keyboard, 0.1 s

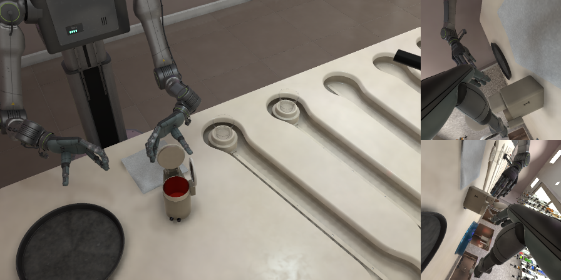R -407 1055 822, 48 21 -85, 87 0 49, 114, tips 18 -13 147, 25 124 148, 5 125 149, -15 125 145, -33 123 122. L -138 1108 952, 24 21 -95, 97 0 24, 114, tips 18 13 147, 25 -124 148, 5 -125 149, -15 -125 145, -33 -123 122. Camera 1251, 0 73 68, 100 0 0

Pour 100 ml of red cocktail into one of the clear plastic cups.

R> f9 L> f8
